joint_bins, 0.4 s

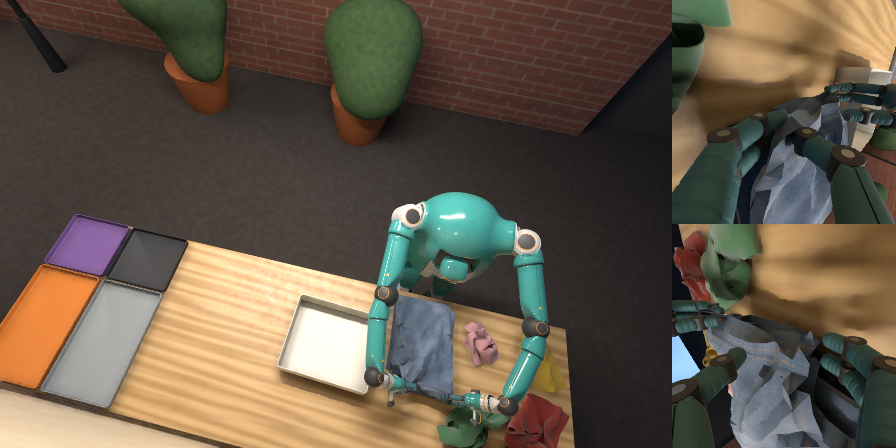R joints 79 23 -50 18 -69 81 -97, 618 -84 891, -5 70 -71, 10 -70 -70, 72, tips 0 -45 146, 12 45 147, -12 44 147. L joints 79 32 -70 39 -51 66 -84, 619 64 899, 2 -71 -70, -3 -70 71, 0, tips 0 8 146, 12 -5 146, -12 -8 147. Torso joints 486. Base. Camera 833 -421 2483, -48 -6 -87, -22 97 5

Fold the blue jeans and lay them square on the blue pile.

117 137 128 153 127 119 133 147 128 128 128 128 128 128 128 128 128 128 128 128 128 128 128 128 0 128 128 128 128 128 128 128 128 128 128 128 128 128
